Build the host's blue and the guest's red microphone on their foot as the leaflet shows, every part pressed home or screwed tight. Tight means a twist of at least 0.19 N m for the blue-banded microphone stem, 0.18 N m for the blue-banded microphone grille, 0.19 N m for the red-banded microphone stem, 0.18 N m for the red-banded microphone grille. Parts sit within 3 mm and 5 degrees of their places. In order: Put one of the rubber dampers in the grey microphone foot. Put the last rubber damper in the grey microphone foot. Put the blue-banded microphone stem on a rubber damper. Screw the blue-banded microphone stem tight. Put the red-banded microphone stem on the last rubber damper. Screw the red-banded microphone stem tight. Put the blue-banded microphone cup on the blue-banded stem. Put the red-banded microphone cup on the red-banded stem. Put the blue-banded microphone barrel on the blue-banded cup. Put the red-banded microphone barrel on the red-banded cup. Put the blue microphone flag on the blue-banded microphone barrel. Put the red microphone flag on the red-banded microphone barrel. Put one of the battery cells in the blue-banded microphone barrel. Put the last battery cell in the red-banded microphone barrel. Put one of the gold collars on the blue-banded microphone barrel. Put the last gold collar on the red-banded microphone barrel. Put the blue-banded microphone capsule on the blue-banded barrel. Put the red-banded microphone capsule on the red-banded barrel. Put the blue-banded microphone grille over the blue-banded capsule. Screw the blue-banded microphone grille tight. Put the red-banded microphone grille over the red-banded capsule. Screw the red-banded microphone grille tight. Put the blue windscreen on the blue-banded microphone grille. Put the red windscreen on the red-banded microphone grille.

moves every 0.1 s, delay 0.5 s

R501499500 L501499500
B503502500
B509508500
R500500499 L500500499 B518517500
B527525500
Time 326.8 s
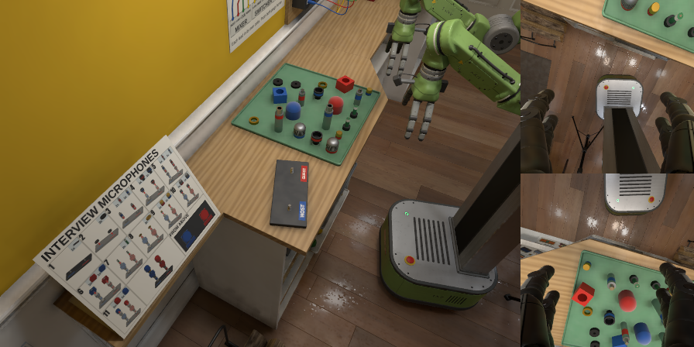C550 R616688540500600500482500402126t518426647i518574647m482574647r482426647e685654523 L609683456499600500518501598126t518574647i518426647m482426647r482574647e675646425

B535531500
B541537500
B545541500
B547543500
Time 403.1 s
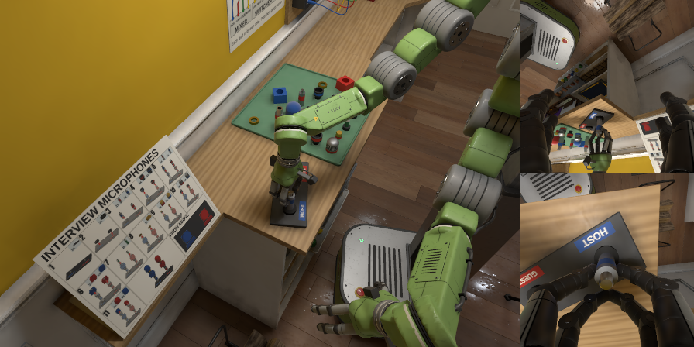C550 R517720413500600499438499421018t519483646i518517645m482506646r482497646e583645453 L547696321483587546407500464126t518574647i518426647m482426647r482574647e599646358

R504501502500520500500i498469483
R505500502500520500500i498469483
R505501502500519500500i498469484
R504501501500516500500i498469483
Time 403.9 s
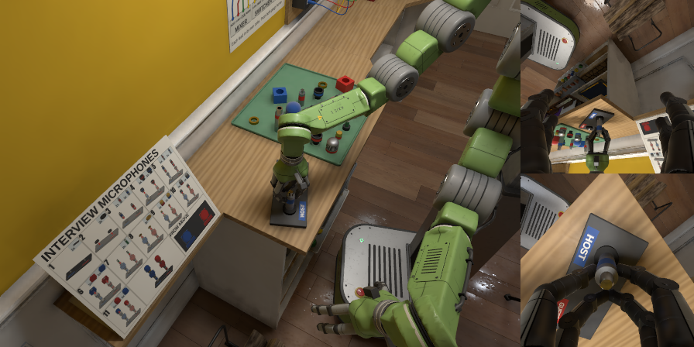C550 R519720415500600500405500469018t519483646i518517645m482506646r482497646e585647455 L547696321483587546407500464126t518574647i518426647m482426647r482574647e599646358

Ri497469483
R501499501500500500500i497469484
Ri497469484
Ri497469483
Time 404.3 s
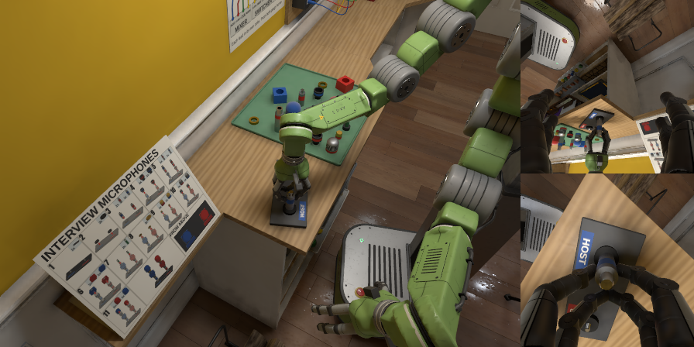C550 R520720415499600499402499481018t519483646i518517646m482506646r482497646e586648455 L547696321483587546407500464126t518574647i518426647m482426647r482574647e599646358

Ri497469484
R501499501i497469484
Ri497469484
Ri497469483
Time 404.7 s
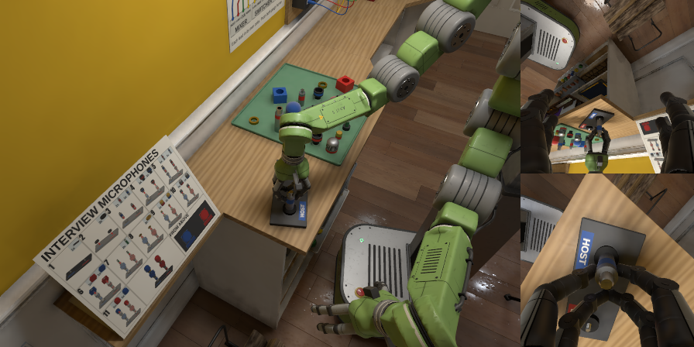C550 R520720415500600499402500481018t519483646i518517646m482506646r482497646e586648455 L547696321483587546407500464126t518574647i518426647m482426647r482574647e599646358

Ri497469483
Rt500520491i498470485m500471483r500530481
Rt500510496i499485494m500485493r500515492
Rt500499500i500500501m500499500r500501500
Ri500501500m500501500r500499500
Rt500499500i500501500m500501500r500499500
Rt500499499i500502499m500501499r500498499
Rt500497499i500503499m500502499r500497499
Rt500490500i500510500m500514500r500487500
Rt500486501i500514501m500520501r500477501
Rt500491501i500510501
Rt500498501i500504501m500511500r500486500
Rt500503500i500499500
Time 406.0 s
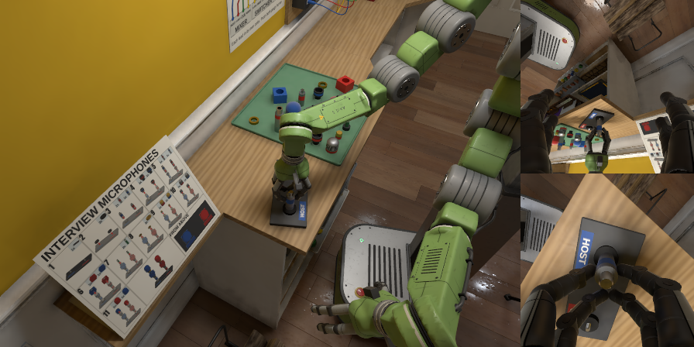C550 R519720415500600499402500481025t519479646i518520646m482509646r482493646e586648455 L547696321483587546407500464126t518574647i518426647m482426647r482574647e599646358

hold
R501500500500494500500
R500501500500485500500
R497501499500473500500
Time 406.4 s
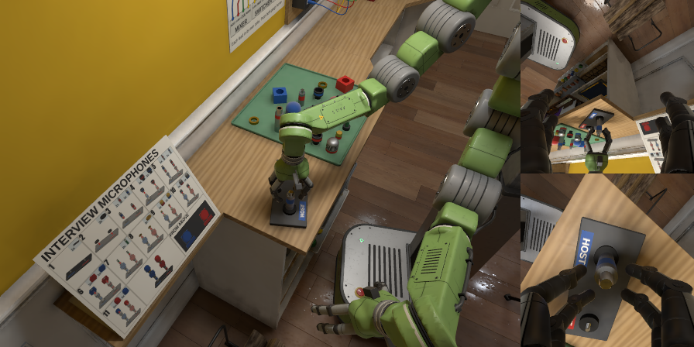C550 R519720415500600500402500481048t519468647i518531647m482528647r482472647e586648455 L547696321483587546407500464126t518574647i518426647m482426647r482574647e599646358

R495500498500461500500
R495499496500453501500
R496498495500452501500
R497499495500452500500
